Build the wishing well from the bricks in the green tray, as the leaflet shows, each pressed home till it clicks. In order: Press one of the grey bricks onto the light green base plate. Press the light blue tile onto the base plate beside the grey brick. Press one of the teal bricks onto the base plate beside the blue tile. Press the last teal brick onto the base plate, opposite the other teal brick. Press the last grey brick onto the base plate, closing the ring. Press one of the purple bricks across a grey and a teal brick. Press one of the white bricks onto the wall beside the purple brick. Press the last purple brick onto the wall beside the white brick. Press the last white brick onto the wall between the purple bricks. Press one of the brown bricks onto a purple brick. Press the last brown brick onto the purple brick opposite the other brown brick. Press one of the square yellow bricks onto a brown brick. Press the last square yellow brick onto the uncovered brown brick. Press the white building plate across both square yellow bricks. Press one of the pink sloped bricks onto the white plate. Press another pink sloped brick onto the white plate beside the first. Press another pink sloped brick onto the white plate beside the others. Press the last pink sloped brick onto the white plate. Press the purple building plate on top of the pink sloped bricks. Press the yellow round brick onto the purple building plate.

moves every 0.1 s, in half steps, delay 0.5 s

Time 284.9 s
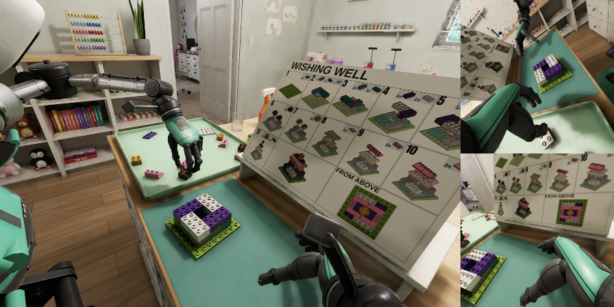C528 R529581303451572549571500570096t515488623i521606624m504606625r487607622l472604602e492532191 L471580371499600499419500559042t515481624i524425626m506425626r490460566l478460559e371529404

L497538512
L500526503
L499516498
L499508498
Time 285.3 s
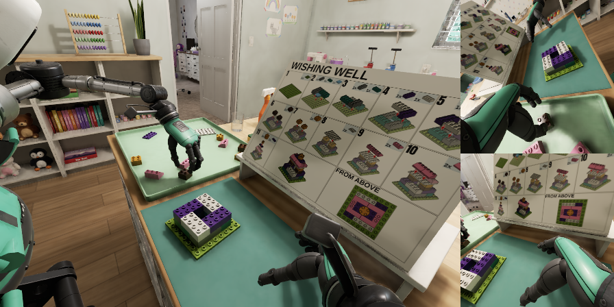C528 R529582303451572549571500570096t515488623i521606624m504606625r487607622l472604602e492531191 L469586379499600500411499546042t515481624i524425626m506425626r490460566l478460559e367531403

hold
hold
hold
L499496498t500495500i500506500m500505500
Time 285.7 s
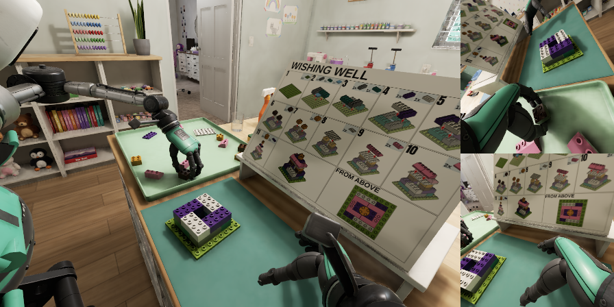C528 R529581303451572549571500570096t515488623i521606624m504606625r487607622l472604602e492531191 L469592381499600500411499546042t515481624i524425626m506425626r490460566l478460559e366533404

L497492500
Lt500495500i500506500m500505500
L500496500t500496500i500507500m500506500
Lt500496500i500507500m500505500
Lt500501500i500502500m500506500
Lt500496499i500503499m500501499
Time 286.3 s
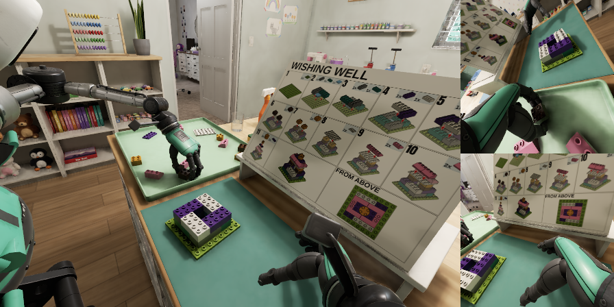C528 R529581303451572549571500570096t515488623i521606624m504606625r487607622l472604602e492531191 L468592381499600500411499546037t515479624i524427626m506427626r490460566l478460559e366533403

Lt501489498i499505498m500503498r500500498l501500499
Lt501483496i499507498m500504498r500500497l501500497
Li499507498m500506498
Lt502484496i499509498m500507498r500500497
